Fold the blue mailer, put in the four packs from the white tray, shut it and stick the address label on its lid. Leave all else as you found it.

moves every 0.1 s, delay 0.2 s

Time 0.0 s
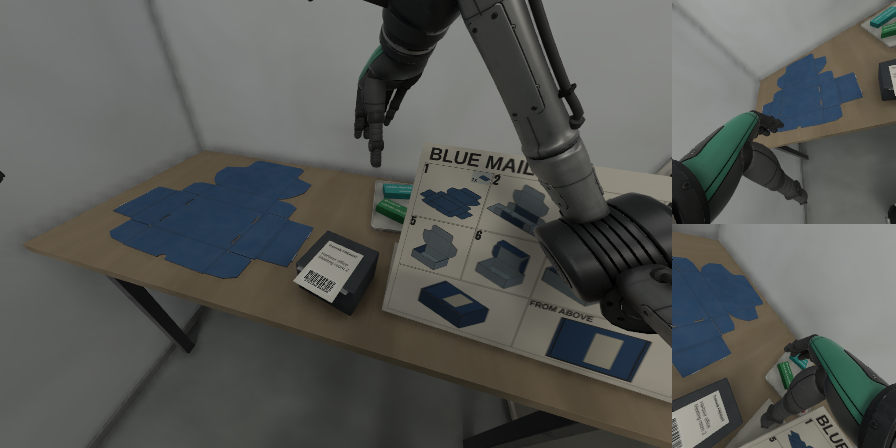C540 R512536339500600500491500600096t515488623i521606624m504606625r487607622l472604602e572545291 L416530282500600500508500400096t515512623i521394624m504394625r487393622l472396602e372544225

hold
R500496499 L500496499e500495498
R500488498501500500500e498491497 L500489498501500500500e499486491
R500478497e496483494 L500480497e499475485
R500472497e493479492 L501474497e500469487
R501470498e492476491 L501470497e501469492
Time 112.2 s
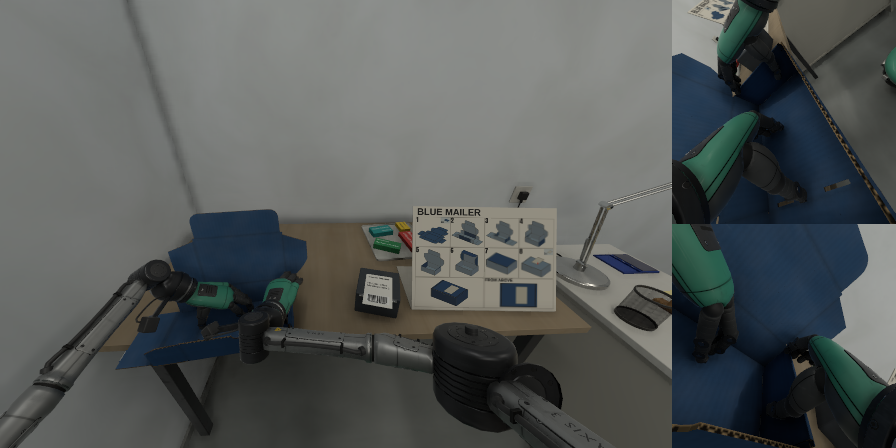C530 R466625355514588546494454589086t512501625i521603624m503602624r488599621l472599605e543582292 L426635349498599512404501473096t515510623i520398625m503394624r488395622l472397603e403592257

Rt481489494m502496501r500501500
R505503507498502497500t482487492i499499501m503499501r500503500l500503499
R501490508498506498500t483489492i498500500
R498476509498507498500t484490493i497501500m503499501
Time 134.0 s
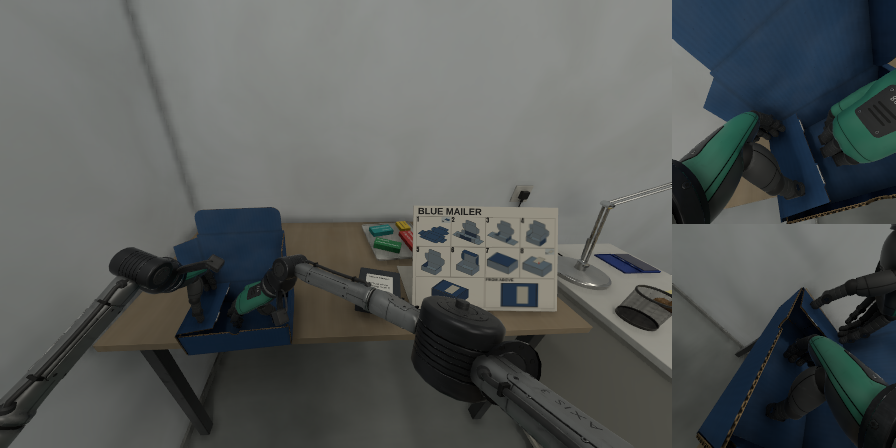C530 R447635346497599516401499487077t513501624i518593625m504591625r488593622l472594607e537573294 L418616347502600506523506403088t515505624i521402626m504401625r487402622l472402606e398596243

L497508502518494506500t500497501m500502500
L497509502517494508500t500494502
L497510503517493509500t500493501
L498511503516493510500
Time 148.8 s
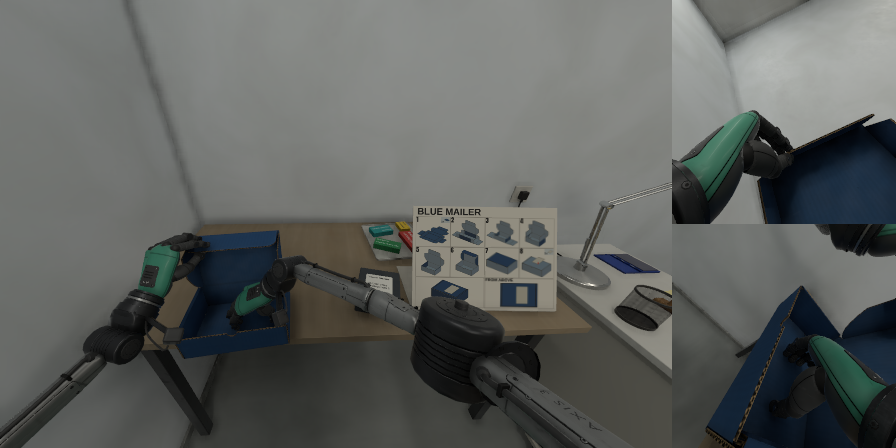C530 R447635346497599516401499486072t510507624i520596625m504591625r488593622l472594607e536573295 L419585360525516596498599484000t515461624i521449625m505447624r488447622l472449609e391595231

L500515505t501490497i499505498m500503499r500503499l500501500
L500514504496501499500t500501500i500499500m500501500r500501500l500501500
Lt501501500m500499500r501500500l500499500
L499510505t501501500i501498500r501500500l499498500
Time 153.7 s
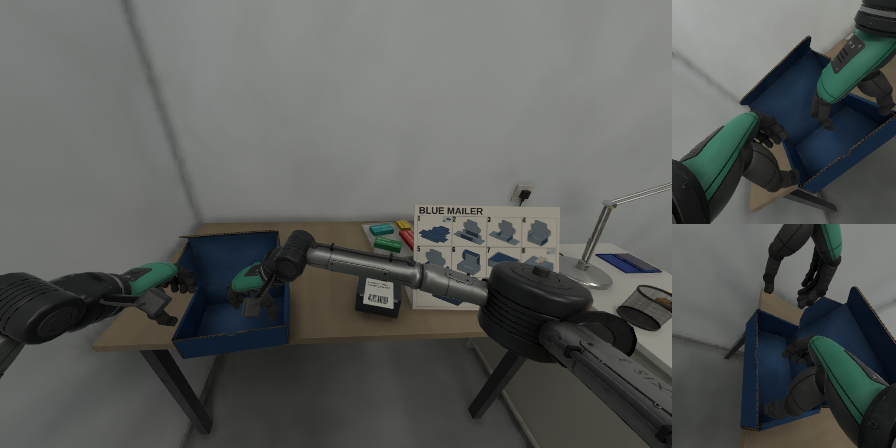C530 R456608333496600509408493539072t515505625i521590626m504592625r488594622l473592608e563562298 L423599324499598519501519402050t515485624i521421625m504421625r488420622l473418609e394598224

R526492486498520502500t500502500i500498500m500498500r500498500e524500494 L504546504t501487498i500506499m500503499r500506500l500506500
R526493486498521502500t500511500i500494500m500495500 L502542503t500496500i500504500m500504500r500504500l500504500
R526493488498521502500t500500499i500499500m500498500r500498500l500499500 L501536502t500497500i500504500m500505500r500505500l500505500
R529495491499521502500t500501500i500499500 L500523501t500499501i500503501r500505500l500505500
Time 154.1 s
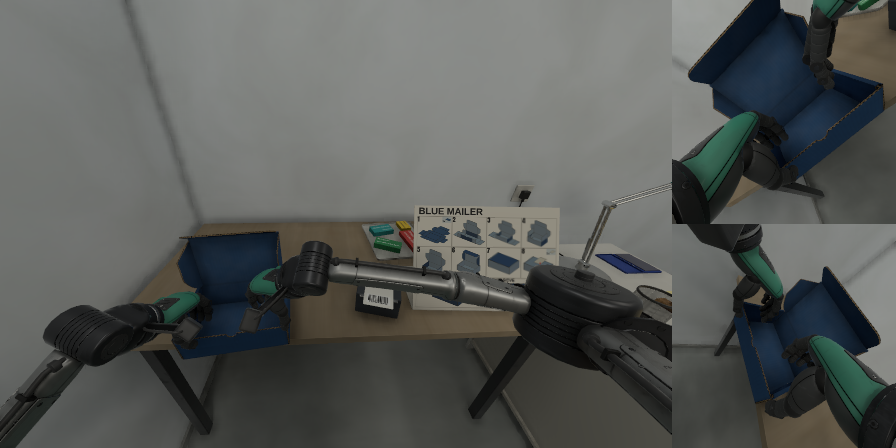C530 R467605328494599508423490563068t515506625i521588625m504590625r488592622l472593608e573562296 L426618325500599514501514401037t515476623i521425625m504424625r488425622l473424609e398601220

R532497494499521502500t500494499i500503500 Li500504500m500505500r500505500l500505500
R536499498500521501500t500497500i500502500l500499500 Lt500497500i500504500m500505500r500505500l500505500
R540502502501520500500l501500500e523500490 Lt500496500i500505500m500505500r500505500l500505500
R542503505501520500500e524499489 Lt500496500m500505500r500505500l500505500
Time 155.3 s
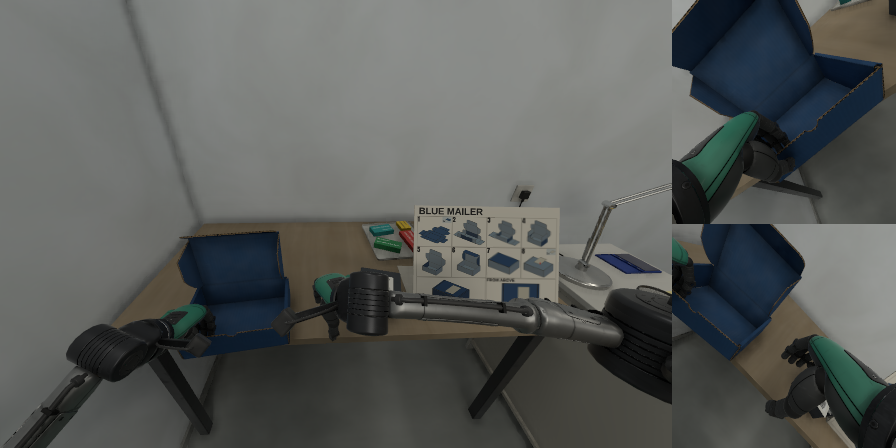C530 R494604328495599513468486594070t515504624i521589625m504589625r488590622l472592608e590563288 L426624325500599514501514401011t515467625i521440625m504442625r488443622l473442609e399602218

Lt500501500i500505500m500505500r500504500l500504500
R501500500 L500498499i500505500m500505500
L501497497t500501500i500505500m500503500
R501499500 L501497497t501489497i500504498m500502498
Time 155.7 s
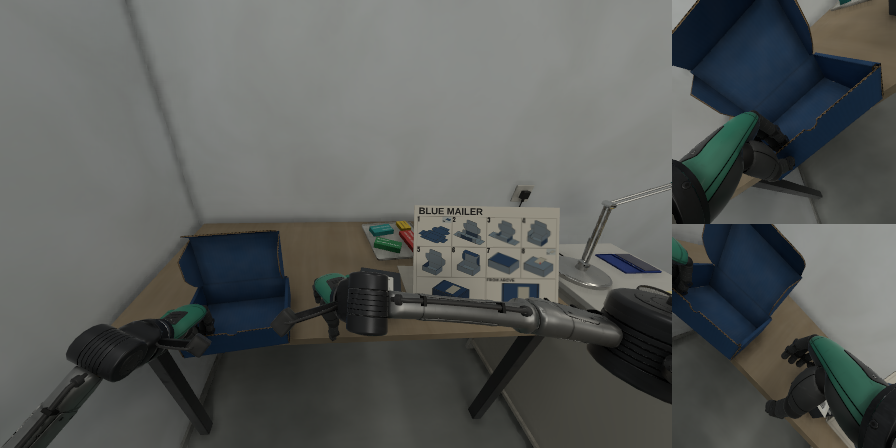C530 R494604328495599513468486594070t515504624i521589625m504589625r488590622l472592608e590563288 L426624325500599514501514401005t515466625i521446626m504448626r488449622l473447609e399602217

Lt502477492i499510495m501505497
Lt504465484i499516491m501508495r500504500l499504500
Lt505465482i498520490m501510495
Li500521490m501511494
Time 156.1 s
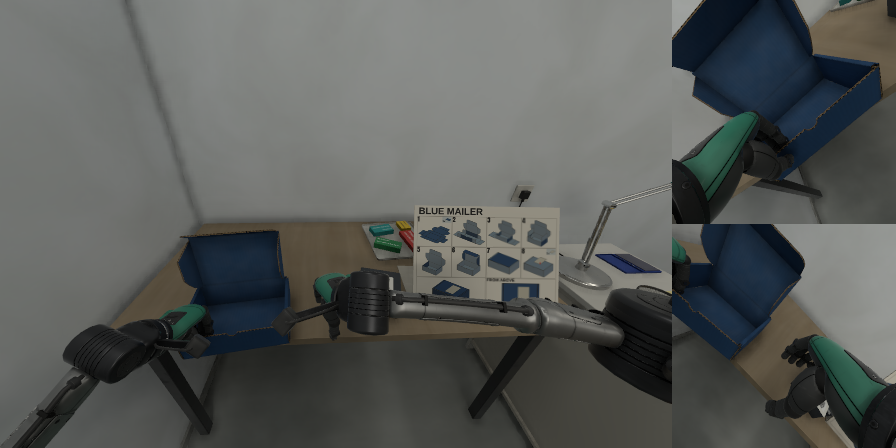C530 R495604328495599513468486594070t515504624i521589625m504589625r488590622l472592608e590563288 L426623325500599514501514401000t515460623i520447625m504449625r488449622l473448609e399602217

R501498498499499501500t500503500i500496500m500497500r500497500l500496501 L501499502i501521489m501512493r501506497
R502488491496495505500t500505500i500497500m500499500r500496500 L504500512t503468482r501507497
R502477484492491509500t501515500i500492500m500496500r500493500l500494501 L508500523i499521489r501506497
R501473482490488511500t500504500i500496500m500496500r500496500l500496500 L511500535t503467482m503510495
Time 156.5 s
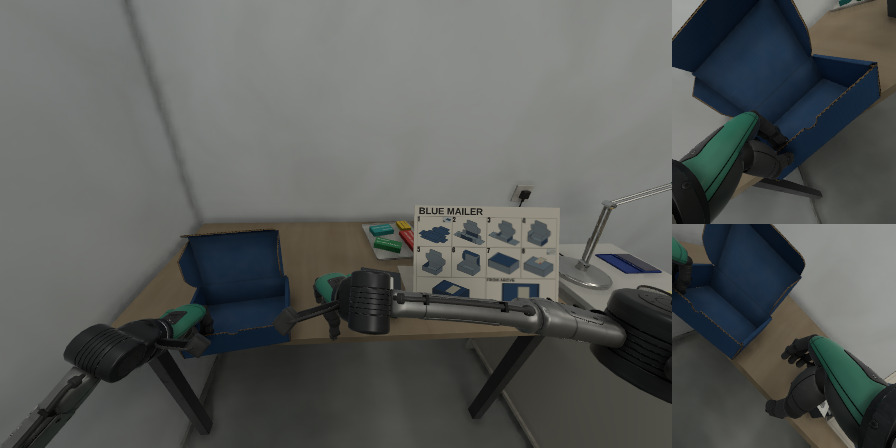C530 R495602326493599511466487593066t515507624i521587625m504587625r488588622l472589609e592563287 L426623326500599514501514401000t516460623i521448625m502450624r487452622l472451609e400602219

R498474482489488511500t500504500i500495500m500495500r500495500l500495500 L514500543
R496472479487488511500t500501500i500496500m500495500r500495500l500495500 L515501548
R496467473486488510500t500503500i500495500m500495500r500495500l500495500 L516501549
R499465470486488510500t500503500i500495500m500495500r500495500l500495500 L516500548500499500500m497511494r501502499
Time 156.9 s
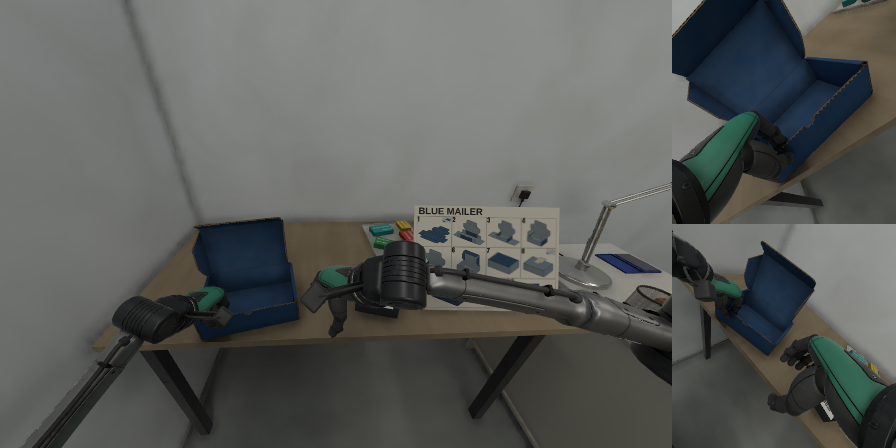C530 R494591318478597494452495588053t515514625i521581625m504583625r488582622l472583609e599559283 L431624342500599514501514401000t517460623i520447625m508450625r488454621l472451609e406604235

R501466469486488509500t500504500i500495500m500495500r500495500l500496500 L517501548
R501468469485488509500i500497500m500495500e510490493 L516500548
R499469470484488508500t500509499i500495500m500498500 L515500549
R498469470484489508500t500501500i500499500m500498500 L514500549501499501500
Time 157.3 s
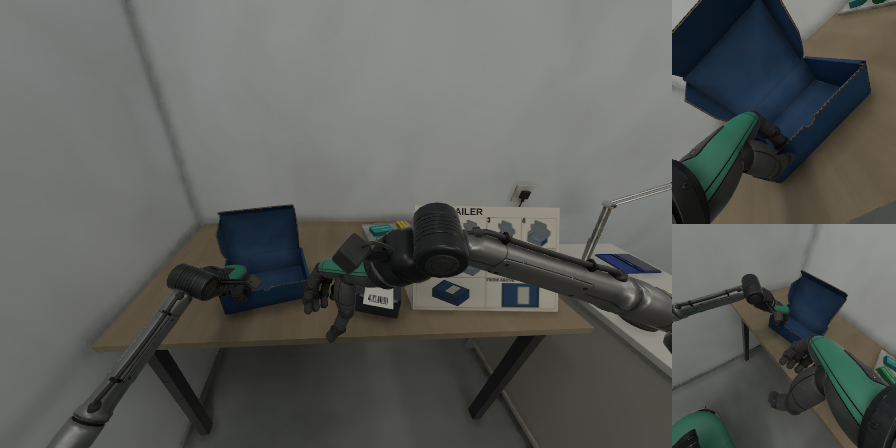C530 R493578305469591472439504579043t515518625i521575625m504576625r488576622l472577609e604555280 L438624362500599513501513401000t518460623i521447625m508450624r488454621l472451609e415601253

R498471473485491507500t500508499i500496500m500498500 L514500547
R499481482490494504500t500497500i500502500m500499500 L512500539t500467482m497512493
L510499529t500476489i499515493m497509495e514480524
L505499516t500493498i500505499m499502499r500501500e505487513
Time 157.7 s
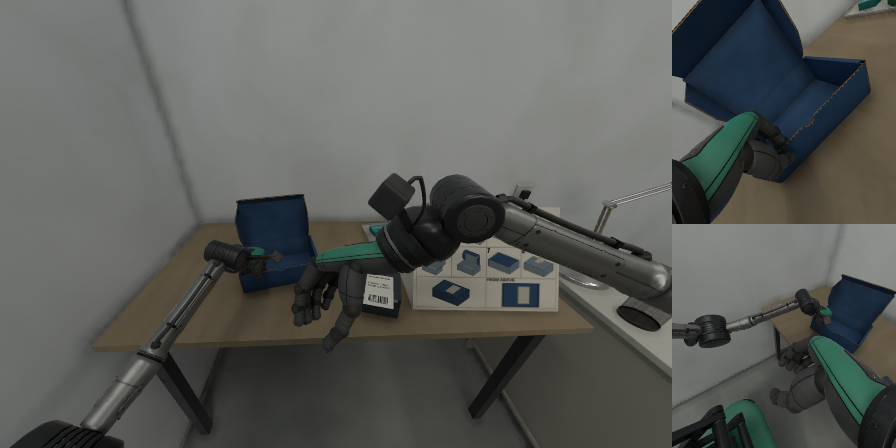C530 R492567294466581452429512570034t515524624i521572625m504574625r488575622l472577609e604554279 L443624380499599513502513401000t517460623i520447625m507450625r488454621l472451609e425592269

Lt500501500i501500500m502499500r500499500l500499500
Lt501501500i501499500m503498500r500498500l500498500
Lt500501499i500498499m501498500r500497500l500497500
Lt500502500i500498500m501498500r500497500l500497500
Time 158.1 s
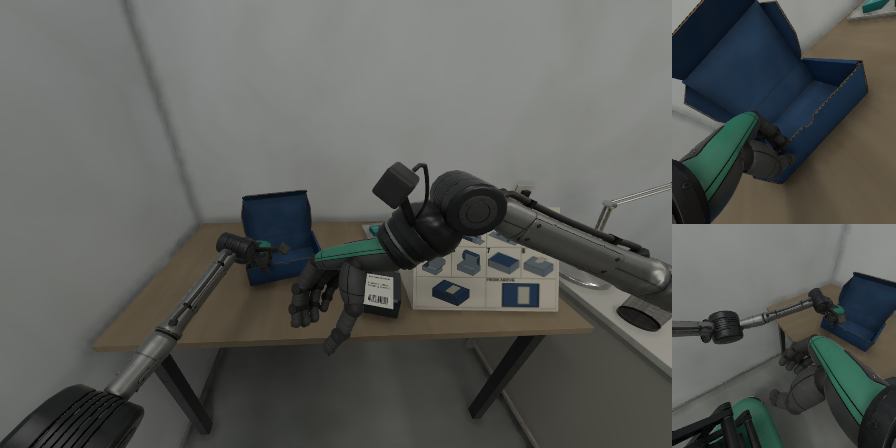C530 R492567294466580451429512569040t515519624i521575625m504574625r488575622l472577609e604554280 L444624384499599514502514401000t518463624i521446626m508449625r488454621l472450609e426589272

Lt499506500i500493500m501492500r500489501l500492500
Lt498513500i500487500m500487501r500485500l500483500
Lt498512500i500487500m498490500r500481501l500485500
Lt498508500m498491500r500488500l500491500
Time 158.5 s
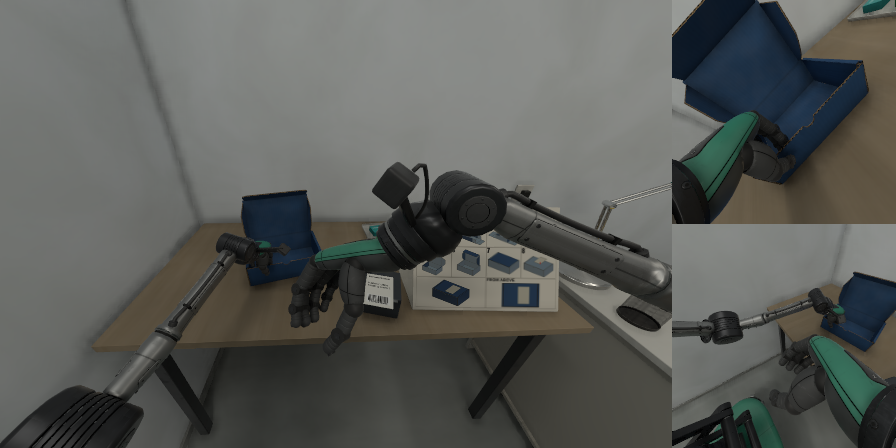C530 R492567294466580451429512569040t515519624i521575625m504574625r488575622l472577609e604554280 L444624384499599514502514401013t517468624i521440625m508441625r488444622l472441609e426589272

Lm498494500r499492500l500494500
Lm498496500l500496500
L500497500t500501500i500498500m498496500r500497500l500495500
L500485500t500502500i500497500m498497500r500497500l500496500
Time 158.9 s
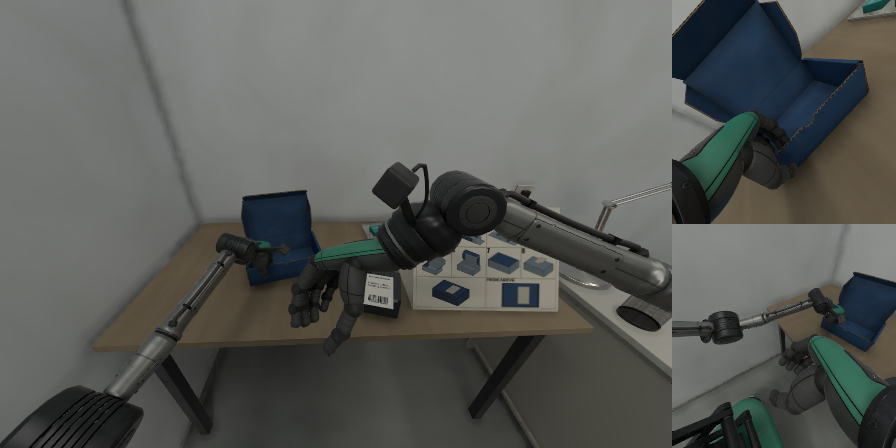C530 R492567294466580451429512569040t515519624i521575625m504574625r488575622l472577609e604554280 L444624384499599514502514401030t515476624i521431625m506431625r487430621l472430609e426589272

L500472500t500503500i500497500m499496500r500497500l500496500
R500499499 L500464500t500504500i500496500m500496500r500496500l500496500
L498464498l500497500
L489462490500503501500t500504500i500496500m500497500r500496500l500496500
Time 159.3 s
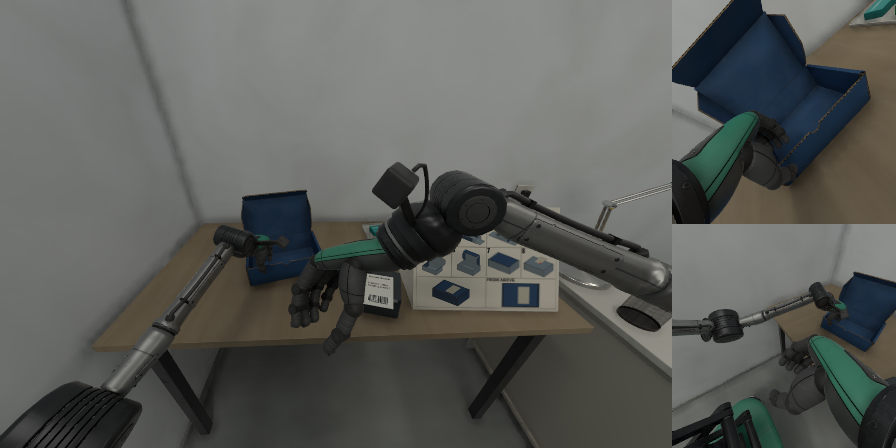C530 R492567294466580451429512569040t515519624i521575625m504574625r488575622l472577609e604554280 L444615384499599514502514401037t515479624i521427625m504427625r487427622l472425609e426587273

L478460481499507503500m500497500
L466462476498510504500t500504500i500497500m500496500r500497500l500497500
L460464476498512505500i500497500r500497500l500497500
L458467477499513505500t500504500i500497500m500497500r500497500l500497500
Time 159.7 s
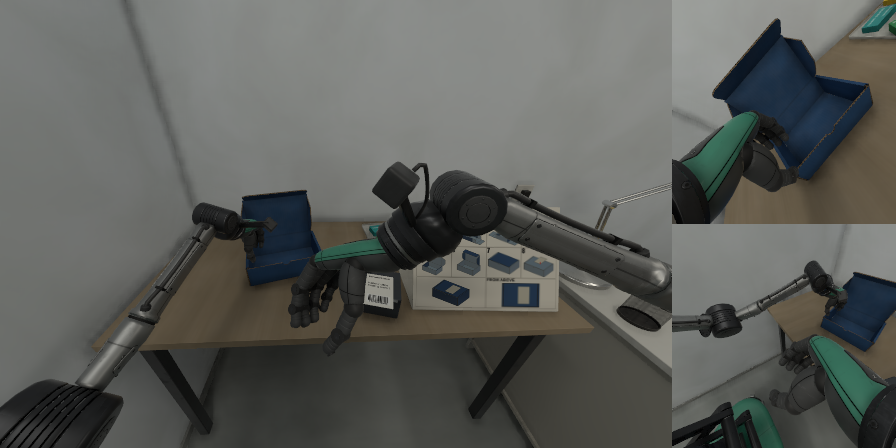C530 R492567293466580451429512569040t515519624i521575625m504574625r488575622l472577609e604554280 L437599378497599514494513401044t515483624i521423625m504423625r487423622l473421609e418585272

L459466478499513506500i500497500m500498500r500497500l500497500
L461465477499514506500t500504500i500497500m500497500r500497500l500497500
L463463476499514507500i500497500m500497500r500497500
L461464475500514507500t500504500i500496500m500496500r500496500l500497500
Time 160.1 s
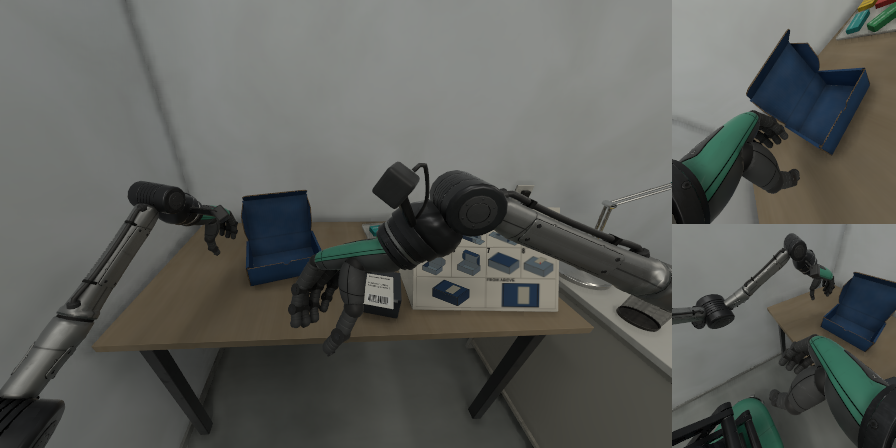C530 R492567293466580451429512569040t515519624i521575625m504574625r488575622l472577609e604554280 L420586369491599514476511404052t515486624i521420625m504420625r487419622l473417609e406581268

L459464475500514507500
L459464475500515506500l500498500
L462464476501515506500m500499500
L463463476501515506500
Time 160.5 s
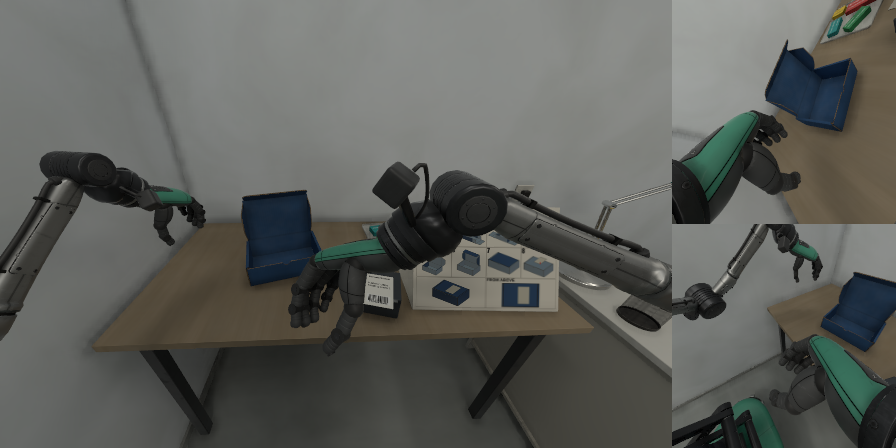C530 R492567293466580451429512569040t515519624i521575625m504574625r488575622l472577609e604554280 L405572360485597517456508411059t515490624i521416625m504416625r487416622l473414609e396575264

L464464475502515507500
L463463475502515507500
L466467477502513506500
L479479486502508503500
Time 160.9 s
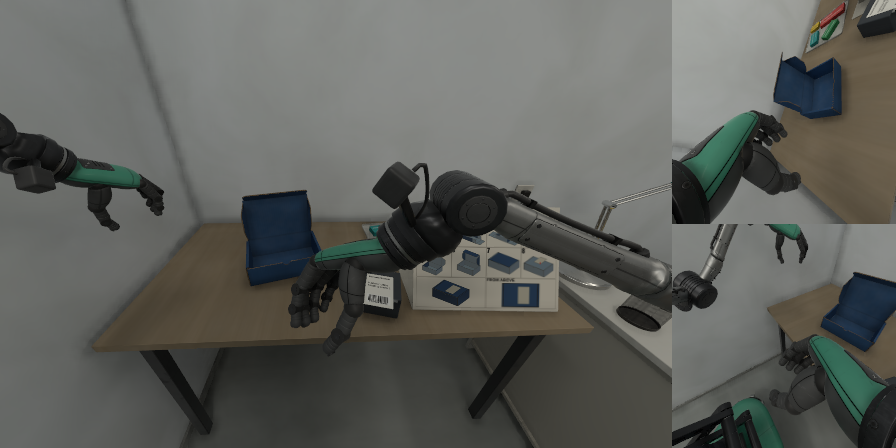C530 R492567293466580451429512569040t515519624i521575625m504574625r488575622l472577609e604554280 L390557350480595523438506422059t515490624i521416625m504416625r487416622l473413609e389567260

L493492495
L500500500
L500500500499500500500
L500500500
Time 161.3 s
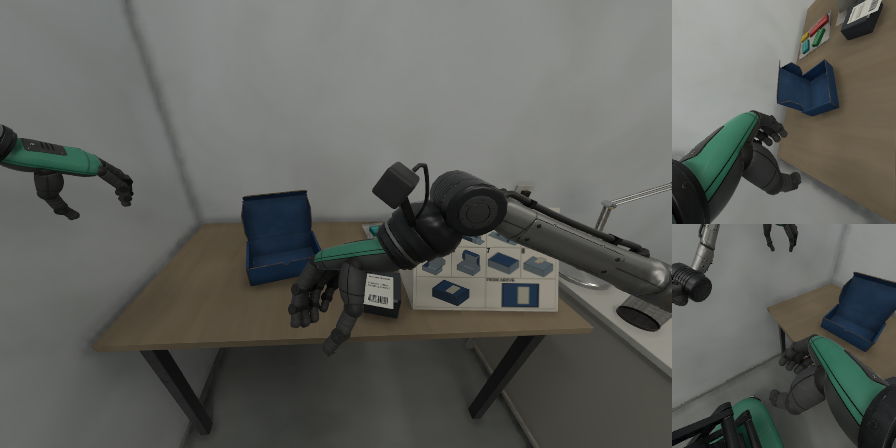C530 R492567293466580451429512569040t515519624i521575625m504574625r488575622l472577609e604554280 L385551347479594527432506427059t515490624i521416625m504416625r487416622l473413609e387564259

hold
hold
B501499498
B505497494
B509494488
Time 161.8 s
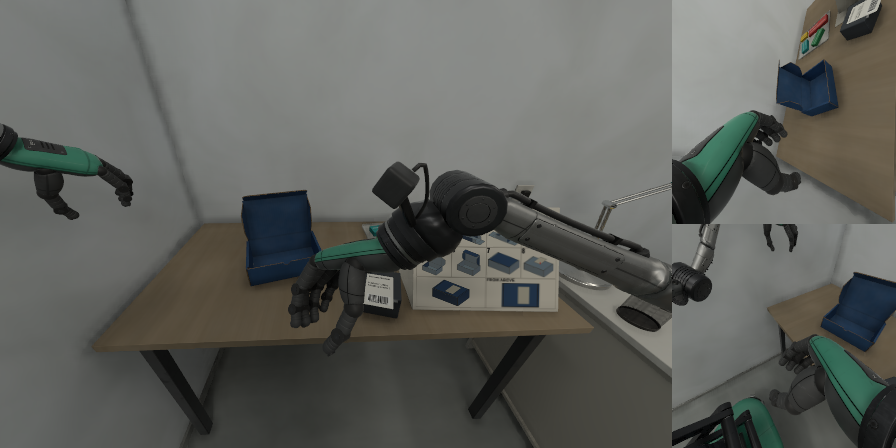C530 R492567293466580451429512569040t515519624i521575625m504574625r488575622l472577609e604554280 L384552347479594526432505427059t515490624i521416625m504416625r487416622l473413609e387564260

B514490482
B519486476
B524483471
B527480466
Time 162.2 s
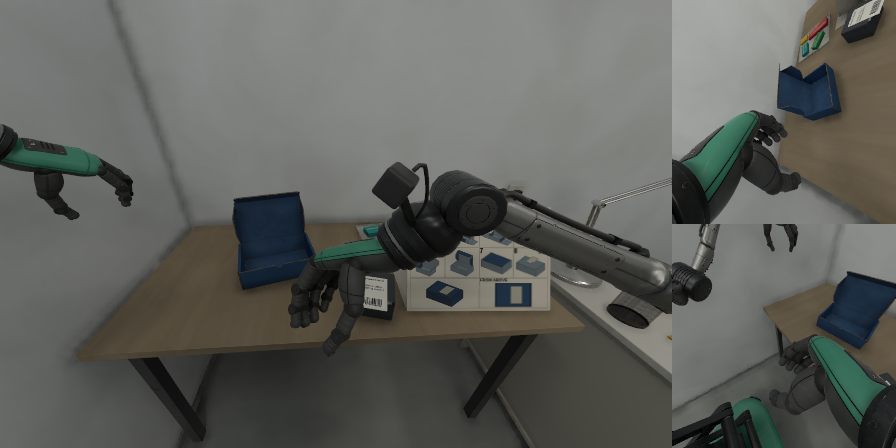C530 R492567294466580451429512569040t515519624i521575625m504574625r488575622l472577609e606554280 L385552347479594526432505427059t515490624i521416625m504416625r487416622l473413609e389564262

B530477461
B533475456
B536473452
B539471449
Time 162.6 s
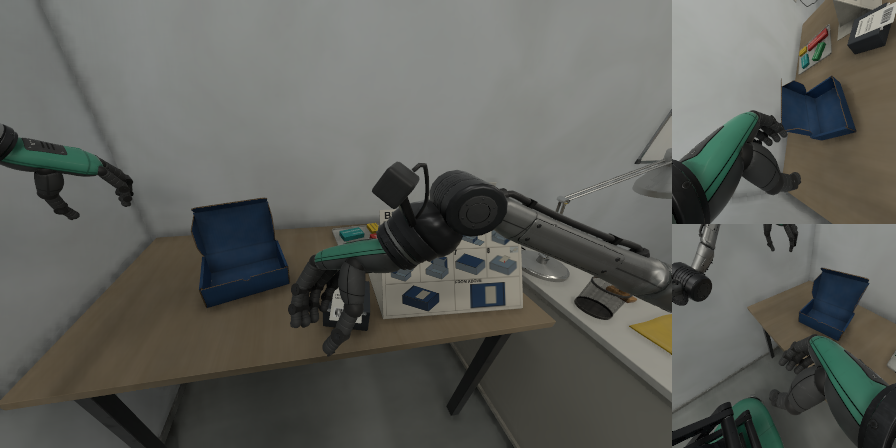C530 R492567294466580451429512569040t515519624i521575625m504574625r488575622l472577609e607554280 L385552347479594526432505427059t515490624i521416625m504416625r487416622l473413609e389564263

B541469447
B542468446
B542467445
B542467444
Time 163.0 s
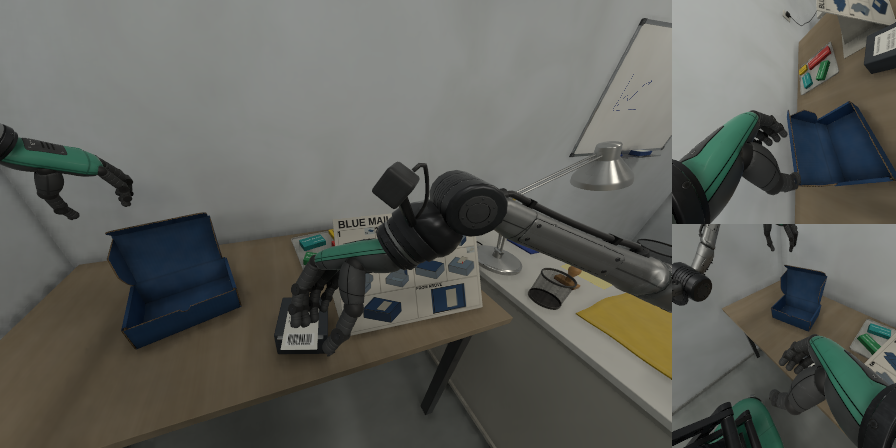C530 R492567293466580451429512569040t515519624i521575625m504574625r488575622l472577609e607554280 L385552347479594526432505427059t515490624i521416625m504416625r487416622l473413609e390564264

B542467444
B541468446
B540470448
B538471450
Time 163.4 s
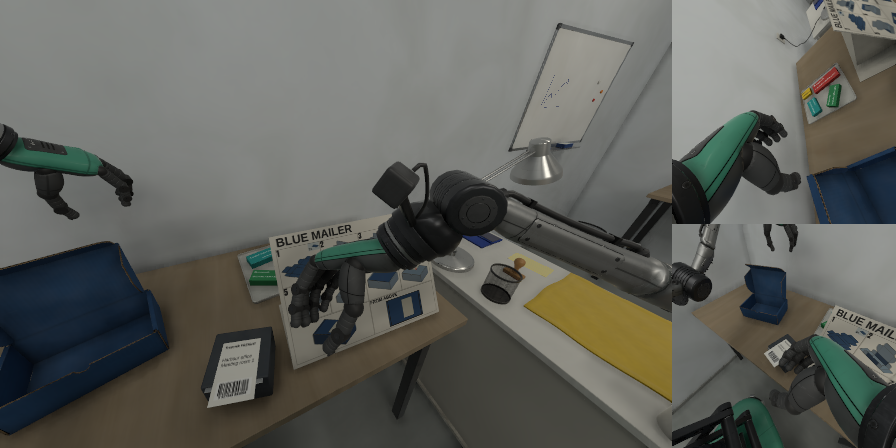C530 R492567293466580451429512569040t515519624i521575625m504574625r488575622l472577609e607554280 L385552347479594526432505427059t515490624i521416625m504416625r487416622l473413609e389564264

B536473454
B532475458
B529479462
B526481467
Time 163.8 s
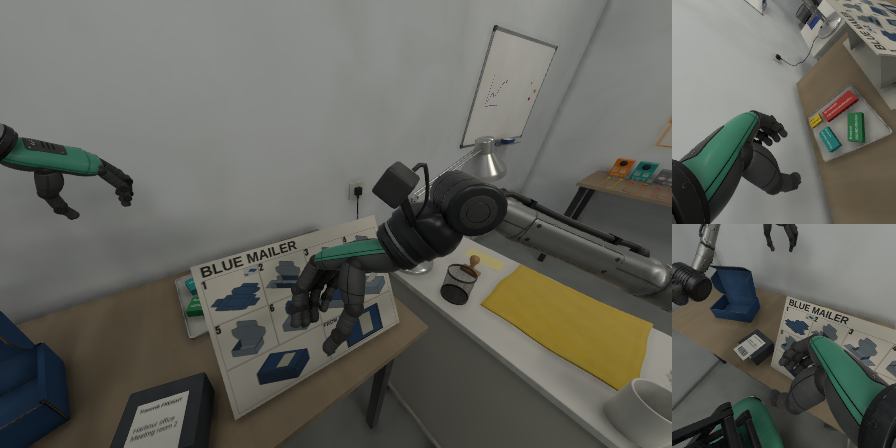C530 R492567293466580451429512569040t515519624i521575625m504574625r488575622l472577609e606554279 L384552347479594526432505427059t515490624i521416625m504416625r487416622l473413609e389564262

B522485472
B517488478
B512491484
B508494491
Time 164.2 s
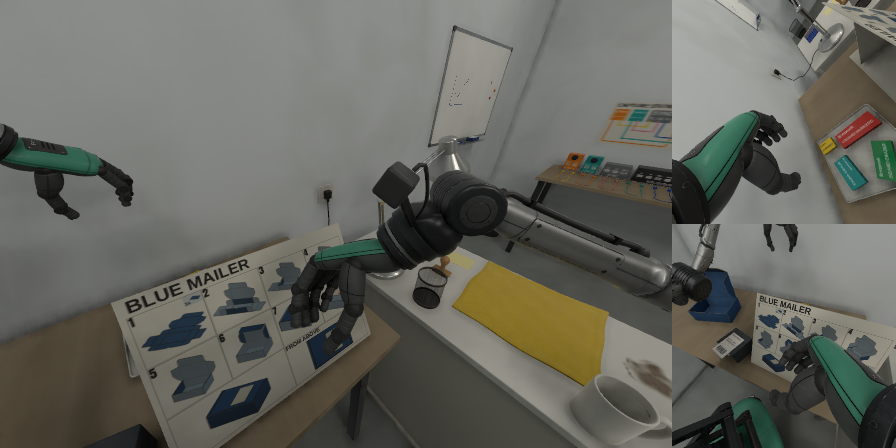C530 R492567293466580451429512569040t515519624i521575625m504574625r488575622l472577609e605554279 L384552347479594526432505427059t515490624i521416625m504416625r487416622l473413609e388564260

hold
hold
hold
hold
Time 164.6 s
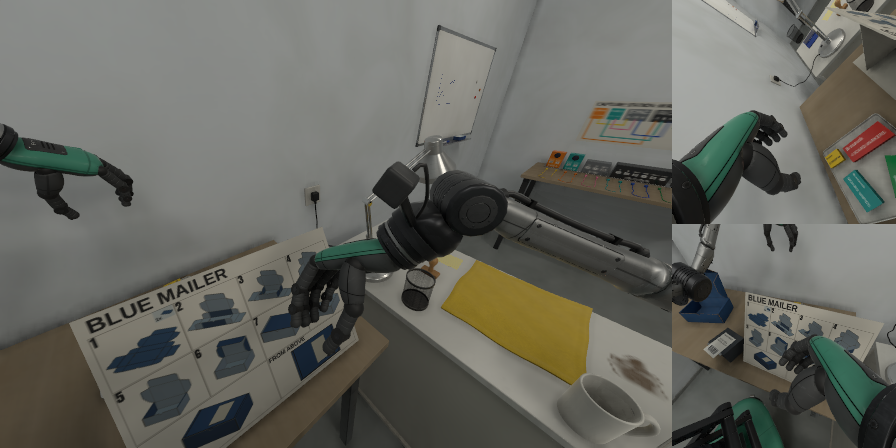C530 R492567293466580451429512569040t515519624i521575625m504574625r488575622l472577609e604554279 L384551347479594526432505427059t515490624i521416625m504416625r487416622l473413609e387564259

hold
hold
R500504500e498511502 L500504500e499504500
R499512500e494528505 L499513501e498512501
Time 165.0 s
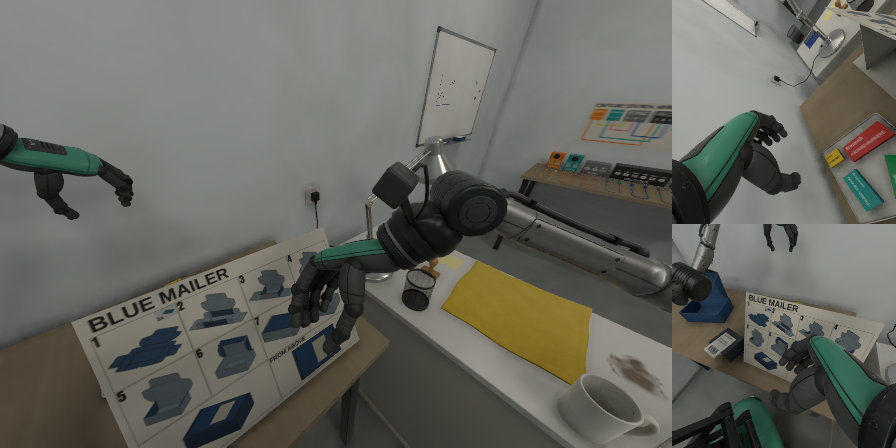C530 R492567293466580451429512569040t515519624i521575625m504574625r488575622l472577609e604554280 L384552347479594526432505427059t515490624i521416625m504416625r487416622l473413609e387564259

R500522501499500500500e492543507 L499524502499500500500e497522502
R500528502e492548508 L500529502e496528502
R500528501499500500500e493547508 L501529501e495530502
R500524499e493543509 L501524500e495528502
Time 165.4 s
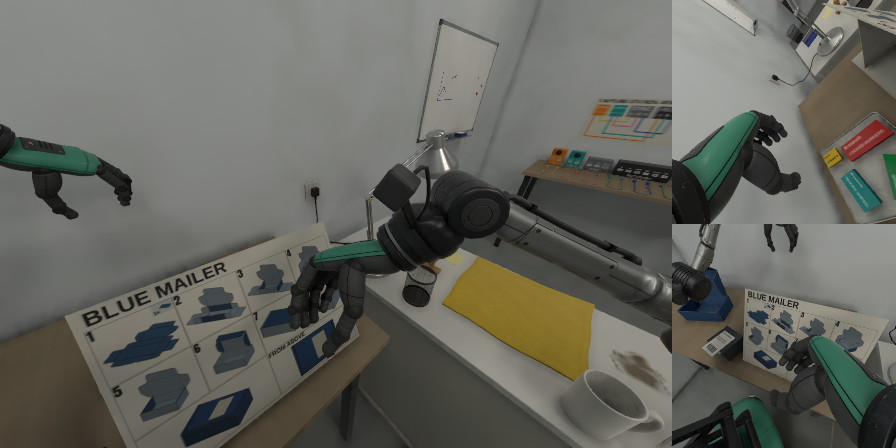C531 R493567291466580450429513569040t515519624i521575625m504574625r488575622l472577609e602562279 L385553345479595525432505427059t515490624i521416625m504416625r487416622l473413609e386566257

R500519499e492539510 L500517498e495524503
R500512498501500500500e491534513 L500509497e495520506
R500503498e492521510 L500501497501500500500e496510504
Re495509505
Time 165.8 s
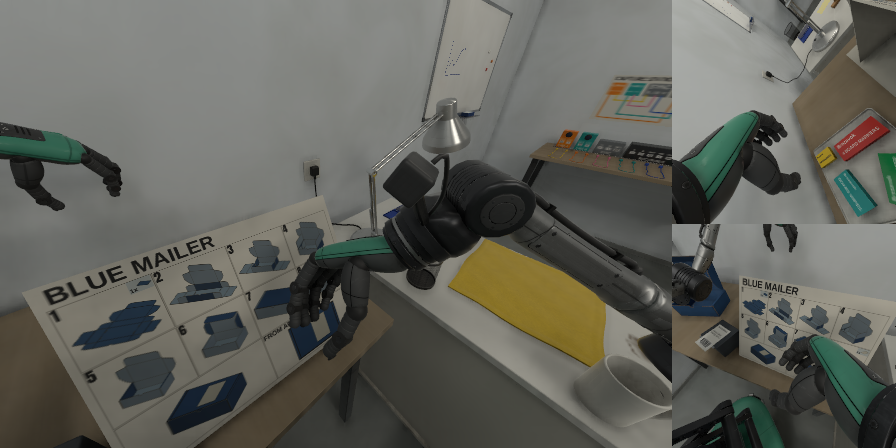C534 R493565285466580450429513569040t515519624i521575625m504574625r488575622l472577609e600566277 L385550339479594525432504427059t515490624i521416625m504416625r487416622l473413609e385564252

hold
hold
hold
L496521511499500500500
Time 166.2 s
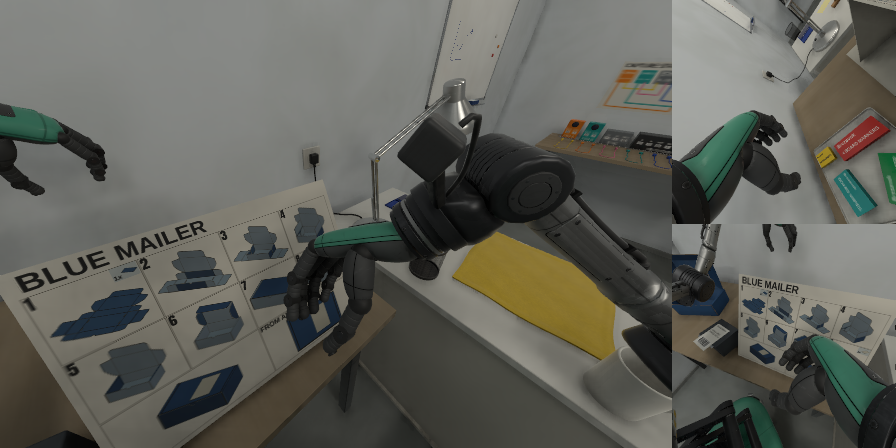C535 R493561283466580451429512569040t515519624i521575625m504574625r488575622l472577609e599565276 L386546336479594526432505427059t515490624i521416625m504416625r487416622l473413609e384561251

L493540521498499499500t500502500i500498500m500498500r500498500l500498500
L491552527497499499500t500507500i500493500m500493500r500493500l500494499
L490550528498499500500t500502500i500498500m500498500r500498500l500499500
L491550529498499500500t500506500i500495500m500495500r500494500l500496499
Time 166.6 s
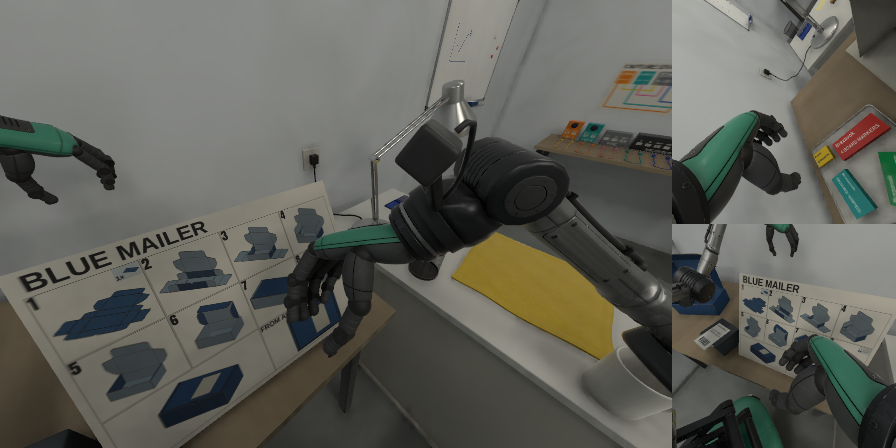C535 R493562283466580451429512569040t515519624i521575625m504574625r488575622l472577609e599565276 L384556341480595524433504426061t515491624i521415625m504415625r487415622l472412609e386565251

L491551528498499500500t500502500i500499500m500499500r500499500l500498499
L491551528498500500500t500507500i500493500m500493500r500493500l499493497
L491551528498500500500l499494498
L492551528499499500500
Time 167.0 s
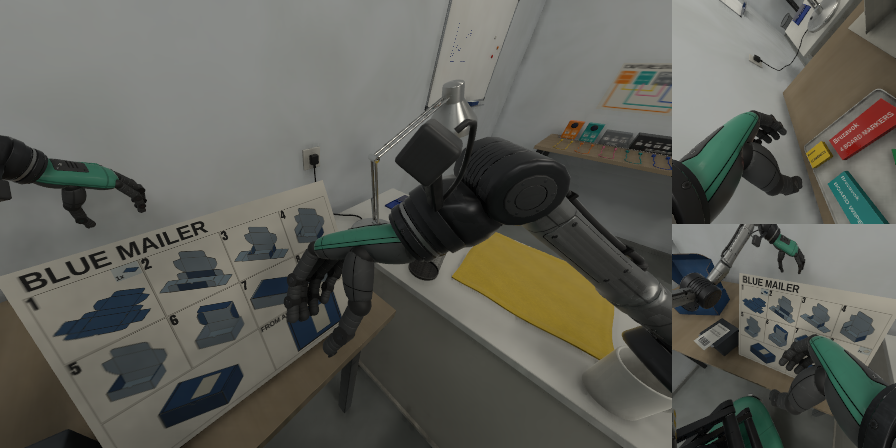C535 R493562283466580451429512569040t515519624i521575625m504574625r488575622l472577609e599565276 L380576353480596520433502426072t515497624i521410625m504410625r487409622l473410609e390568256

L493547525499499500500
L495531515l500498499
L498511506
hold
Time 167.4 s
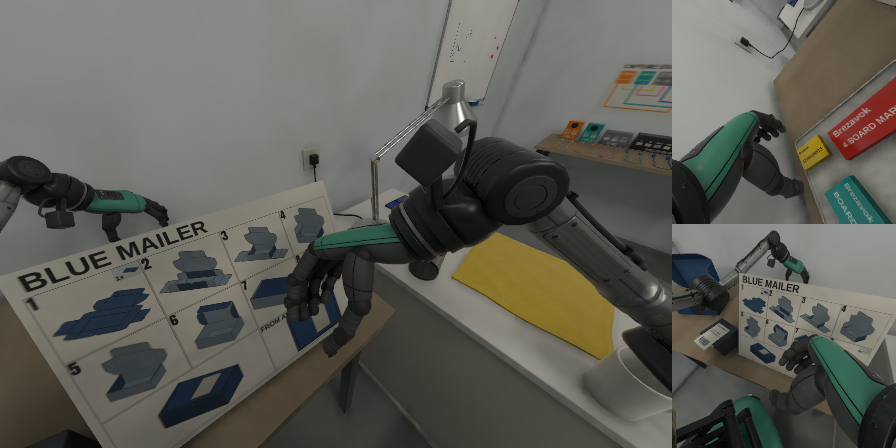C535 R493562283466580451429512569040t515519624i521575625m504574625r488575622l472577609e599565276 L377596363481597517434500425081t515501624i521405625m504405625r487405622l472404607e396567262

hold
hold
L500513501t501495500i500503500m500503500r500503500l500503501
L501525501t501490500i500508500m500508500r500508500l500506502
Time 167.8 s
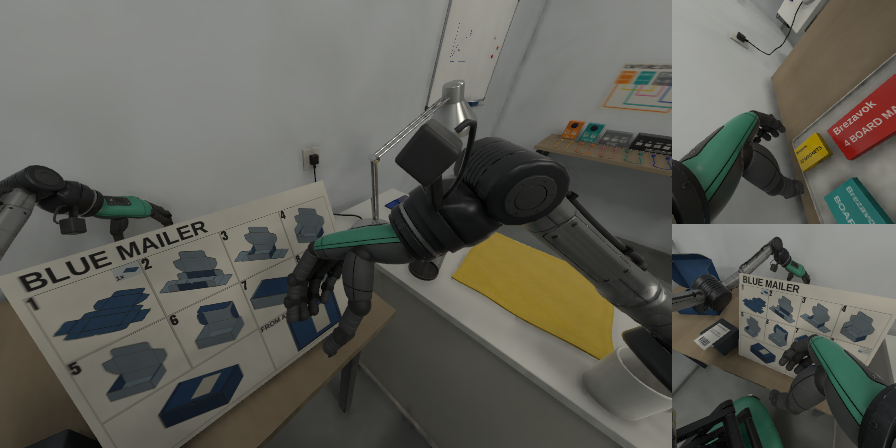C535 R493562283466580451429512569040t515519624i521575625m504574625r488575622l472577609e599565276 L376597363480596518434500425082t514501624i521405625m504405625r487404622l473406607e396568262

L502532501t500495500r500507500l500504501
L502526501t500490501m500503500r500506500l499501500
L501522500t500497500m500501500r500502500
L501516500t500495500i500505500m500505500r500505500l499500499
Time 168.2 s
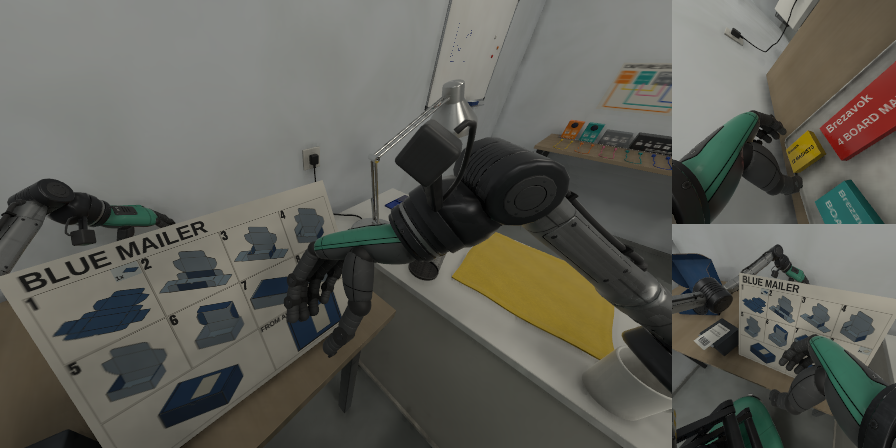C535 R493562283466580451429512569040t515519624i521575625m504574625r488575622l472577609e599565276 L377606364480596518434500425067t515494624i521412625m504412625r487411622l474414610e398571262

L500509500i500505500m500505500r500505500l499499499
Lt500498500m500505500l499499499
Lt500489500i500505500l499499498
Lt501478497i500511499m500505499r500505500l499502498
